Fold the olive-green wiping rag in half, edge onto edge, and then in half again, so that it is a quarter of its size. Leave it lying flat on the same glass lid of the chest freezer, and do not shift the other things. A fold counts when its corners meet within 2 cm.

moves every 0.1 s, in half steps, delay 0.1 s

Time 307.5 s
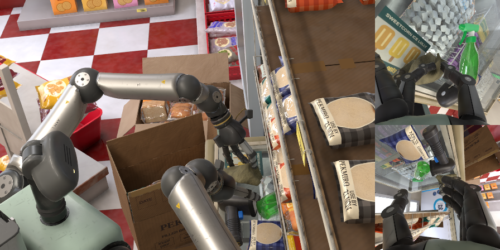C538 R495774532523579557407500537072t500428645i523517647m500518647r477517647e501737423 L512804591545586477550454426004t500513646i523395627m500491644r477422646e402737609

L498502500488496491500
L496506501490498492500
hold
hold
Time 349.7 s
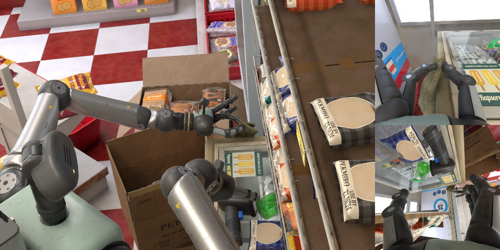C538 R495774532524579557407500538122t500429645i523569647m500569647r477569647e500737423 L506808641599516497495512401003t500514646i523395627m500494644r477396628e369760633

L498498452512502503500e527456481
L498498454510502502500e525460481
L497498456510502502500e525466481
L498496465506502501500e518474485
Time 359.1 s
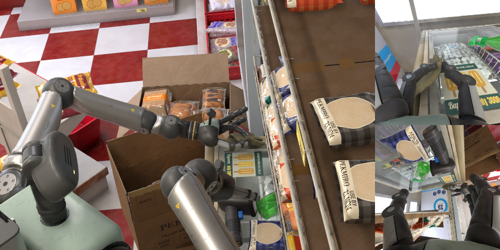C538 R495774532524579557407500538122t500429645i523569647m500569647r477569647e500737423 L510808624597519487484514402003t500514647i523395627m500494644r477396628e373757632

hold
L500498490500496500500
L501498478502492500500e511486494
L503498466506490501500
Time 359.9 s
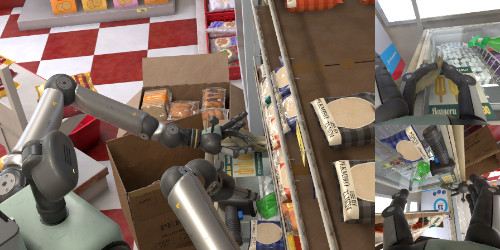C538 R495774532524579557407500538122t500429645i523569647m500569647r477569647e500737423 L512808616598521498494517402003t500514647i523395627m500494644r477396628e377753629

L500496455506490501500
L499498457506492501500
L497498456506494501500
L497498456505496503500
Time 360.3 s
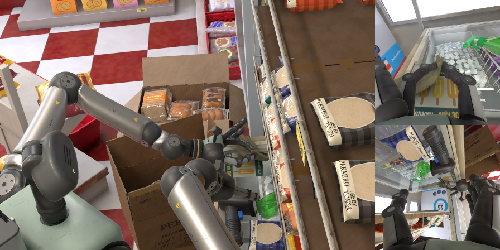C538 R495774532524579557407500538122t500429645i523569647m500569647r477569647e500737423 L513808607597523507502521402003t500514646i523395627m500494644r477396628e382750627

L497498458503496503500
L498496465502496500500
L497498477502496500500
L497498487
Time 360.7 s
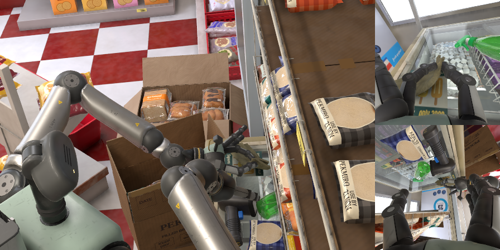C538 R495774532524579557407500538122t500429645i523569647m500569647r477569647e500737423 L513808598596524510505524403003t500514646i523395627m500494644r477396628e386748624

L497498495
hold
hold
hold
L497494493498500498500
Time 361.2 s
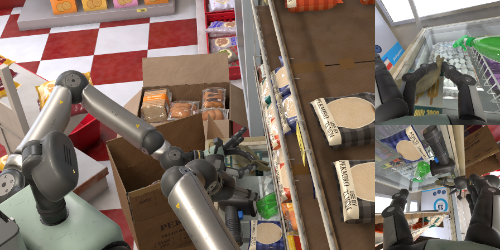C538 R495774532524579557407500538122t500429645i523569647m500569647r477569647e500737423 L512808596596524511505525403003t500514646i523395627m500494644r477396628e387747624

L498490483497498497500
L499484477495496497500
L499480477493494496500
L496474479487492495500e506492493
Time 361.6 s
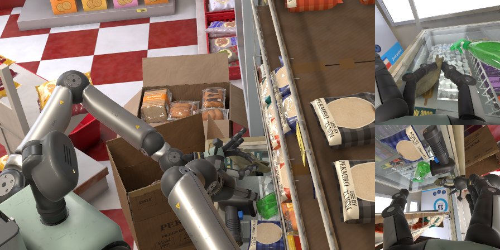C538 R495774532523579557407500538122t500429645i523569647m500569647r477569647e500737423 L513806593597523512508521403003t500514646i523395627m500493644r477396628e388747623

L495472485481490494500
L496474489483492494500
L496480491486494497500
L497488495492496498500
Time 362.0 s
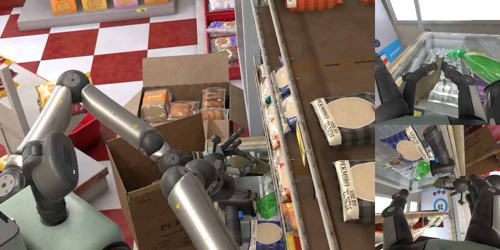C538 R495774532524579557407500538122t500429645i523569647m500569647r477569647e500737423 L512801590597521516514509401003t500514646i523395627m500493644r477396628e388746623

hold
hold
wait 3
Li500505504r500506505
Li500507506r500507506
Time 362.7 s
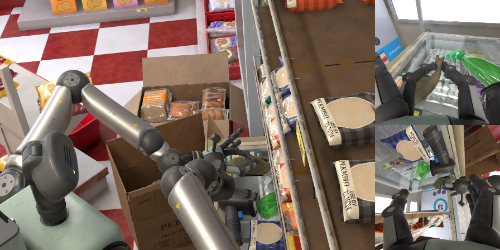C538 R495774532523579557407500538122t500429645i523569647m500569647r477569647e500737423 L512800589596521516515507401003t500514646i523395627m500493644r477396628e388746623

Li500507506r500507506
Li500507506r500507506
Li500507505r500507505
Li500507505r500507505
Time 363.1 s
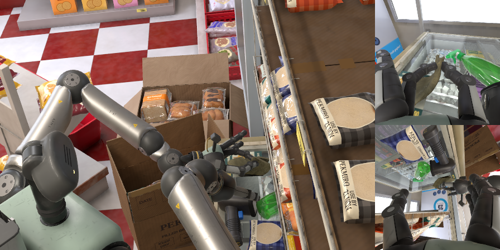C538 R495774532523579557407500538122t500429645i523569647m500569647r477569647e500737423 L512800589596521516515507401003t500514646i523407637m500493644r477404635e388746622

Li500508505r500507505
Li500508505r500508505
Li500508505r500508505
Li500508504r500508504
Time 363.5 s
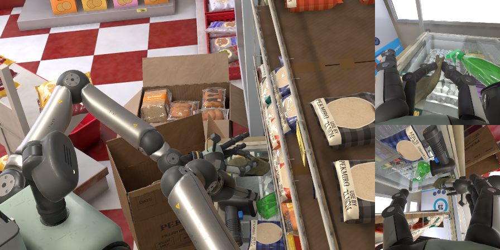C538 R495774532523579557407500538122t500429645i523569647m500569647r477569647e500737423 L512800589596521516515507401003t500514646i523414642m500493644r477411640e388746622

Li500508504r500508504
Li500508504r500508504
L498498500498500500500i500508504r500508504
L496498499492496500500i500508503r500508503
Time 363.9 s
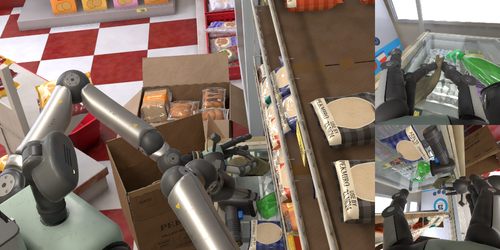C538 R495774532523579557407500538122t500429645i523569647m500569647r477569647e500737423 L512800589596521516515507401003t500514646i523424647m500493644r477422646e388746622

L496498501485492501500i500508503r500508503
L496496501484492500500i500508503r500508503
L496496501484492500500i500509503r500508503
L496496499484490500500i500509503r500509503
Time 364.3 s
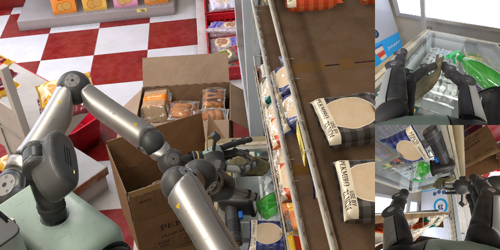C538 R495774532523579557407500538122t500429645i523569647m500569647r477569647e500737423 L512800589596523519520497402003t500514646i523433651m500493644r477431650e388748623

L496496499484490500500i500509502r500509502
L496498501484490500500r500509502
L494498501484490500500i500505501r500509502
L494498501484492499500i500505501r500509502
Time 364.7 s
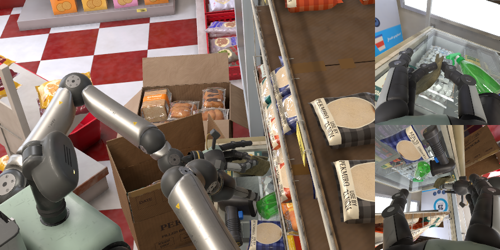C538 R495774532523579557407500538122t500429645i523569647m500569647r477569647e500737423 L512799590594526522527484405003t500514646i523443654m500493644r477442652e389749623

L496498501484492499500i500506501r500509502
L496498501484490499500r500509501
L496496501484490499500r500509501
L496498501484490499500i500503500r500509501
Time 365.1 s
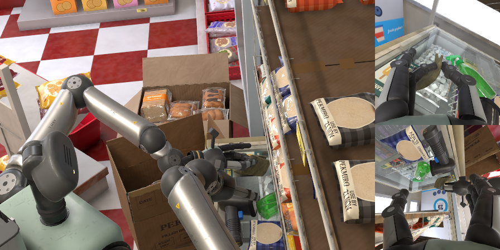C538 R495774532524579557407500538122t500429645i523569647m500569647r477569647e500737423 L511799590593528525533472410003t500514646i523449655m500493644r477452654e390751624

L496498501484490499500r500509501
L496498501484490500500r500509500
L494498501484490500500i500503500r500508500
L493500503480488498500
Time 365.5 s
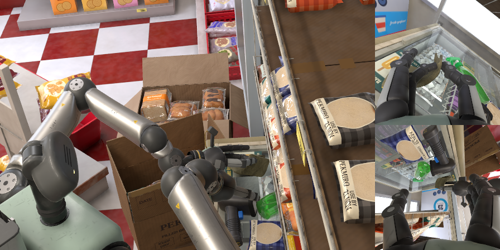C538 R495774532523579557407500538122t500429645i523569647m500569647r477569647e500737423 L510799590591531528539461416003t500514646i523451655m500493644r477462655e392754624

L493502505474486496500i500503500r500505500
L495502505472486498500i500503500
L495502505472484498500
L493502505472484498500i500502500
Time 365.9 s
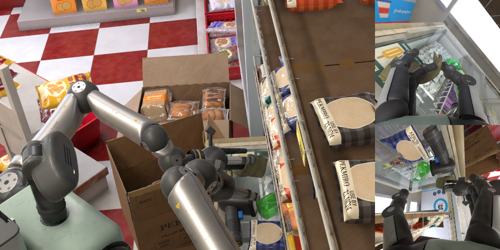C538 R495774532524579557407500538122t500429645i523569647m500569647r477569647e500737423 L510800591588535531546446430003t500514646i523455655m500494644r477467655e393757624

L493502505472484498500i500502500
L493504505470484497500i500502500
L495502505472484496500
L495504505472484496500i500502499r500501499
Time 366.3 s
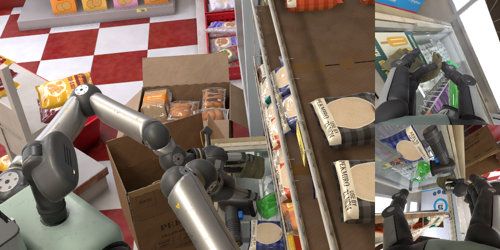C538 R495774532523579557407500538122t500429645i523569647m500569647r477569647e500737423 L509801592586539533551433447003t500514646i523456655m500494644r477468655e395760624

L493504505472484496500
L492504507472484496500i500502499r500501499
L492506507472484496500i500503499r500502499
L494504507473482494500i500504499r500503499
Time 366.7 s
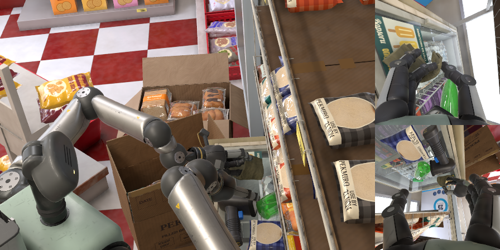C538 R495774532524579557407500538122t500429645i523569647m500569647r477569647e500737423 L507803594583544534554421472003t500514646i523459654m500494644r477469654e396763624

L494504507473482494500i500504499r500503499
L492506507473484494500i500504499r500503499
L492506507475484494500i500504499r500503499
L495502505484490497500i500504499r500503499
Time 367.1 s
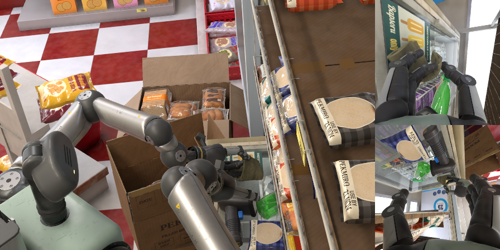C538 R495774532523579557407500538122t500429645i523569647m500569647r477569647e500737423 L506805595581548535552415496003t500514646i523464652m500494644r477473653e397766624

Li500504499r500503499
Li500504499r500503499
Li500504499r500503499
Li500504499r500503499
Lr500503499
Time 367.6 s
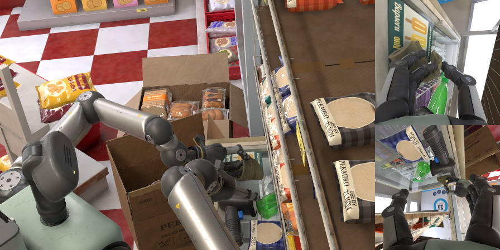C538 R495774532524579557407500538122t500429645i523569647m500569647r477569647e500737423 L506805596580549535552414501003t500514646i523470651m500494644r477477651e397767624

Li500503499
Li500503499r500502499
L494498501498498498500r500502499
L487498503495496497500i500502499
L482500506493494494500i500502499r500502499
L480500508491492494500i500502499r500502499
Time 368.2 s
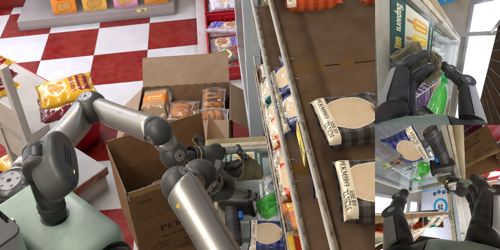C538 R495774532523579557407500538122t500429645i523569647m500569647r477569647e500737423 L505805596580548535551414503003t500514647i523474650m500494644r477480650e396767625

L478500507491492494500i500502499
L480500508491492494500i500502499r500502499
L480502508491492494500i500502499r500502499
L480502508489492494500i500502499
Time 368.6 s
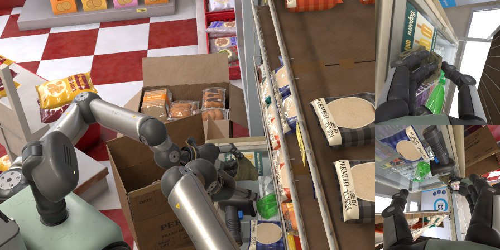C538 R495774532523579557407500538122t500429645i523569647m500569647r477569647e500737423 L502805598580547537547412510003t500514647i523476648m500494644r477482649e393769626

L482500508491492494500i500502499r500502499
L484500507493494494500r500502499
L491500504497496497500
Lr500501499
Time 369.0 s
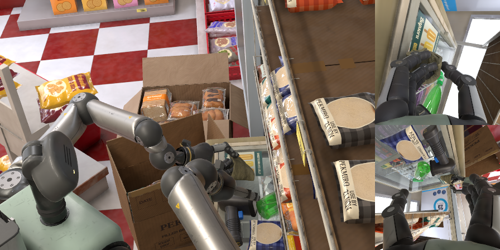C538 R495774532523579557407500538122t500429645i523569647m500569647r477569647e500737423 L498806599580546538541411519003t500514647i523478647m500494644r477484648e391770628

hold
hold
hold
hold
L503492497508506502500
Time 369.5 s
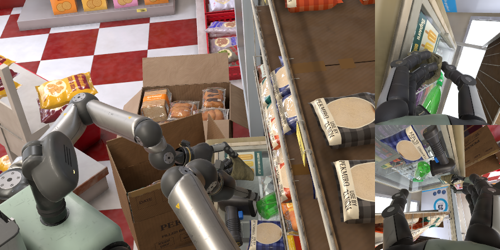C538 R495774532523579557407500538122t500429645i523569647m500569647r477569647e500737423 L498806600580546538541411520003t500514647i523478647m500494644r477485647e391770628

L508488493518512504500e502484498
L510484494523514507500
L511480494525516508500
L511480494527518508500
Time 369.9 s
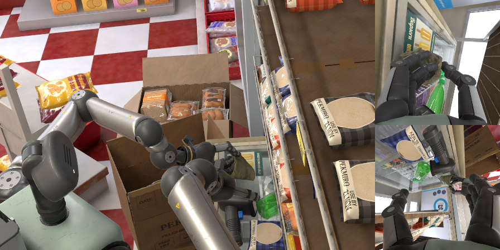C538 R495774532524579557407500538122t500429645i523569647m500569647r477569647e500737423 L500804599581544538546411505003t500514647i523478647m500494644r477485647e391767627

L509478496527518506500
L504480499526516504500
L500486500526516504500
L500488500528516502500
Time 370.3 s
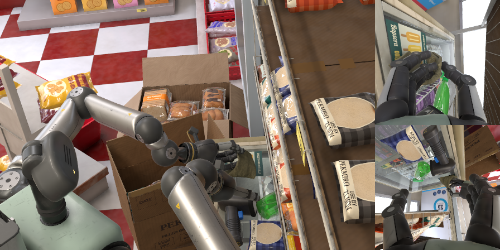C538 R495774532523579557407500538122t500429645i523569647m500569647r477569647e500737423 L502800598584541536549414484003t500514647i523478647m500494644r477485647e390764627

L500486502528516502500
L499486504526516502500
L498486502528518502500
L498484502528518502500
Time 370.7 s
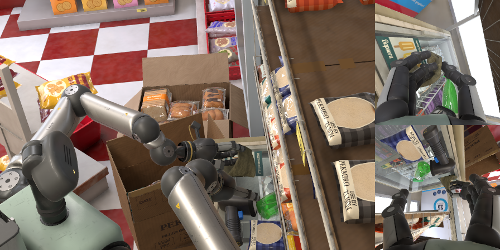C538 R495774532523579557407500538122t500429645i523569647m500569647r477569647e500737423 L503797598587535533548423458003t500514647i523478647m500494643r477485647e387763628

L500484502526516502500
L499482504526516502500
L497482503528516504500
L497482503528516502500
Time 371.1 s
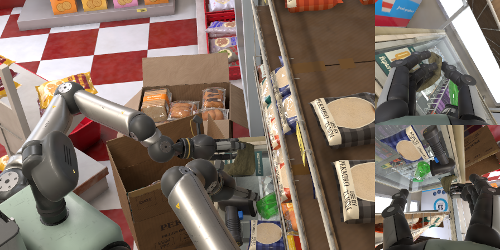C538 R495774532523579557407500538122t500429645i523569647m500569647r477569647e500737423 L503794599590531530544433440003t500514647i523478647m500494643r477485647e382761630

L497482505528518502500
L496482507526518502500
L496480507527516500500
L494480507527516498500
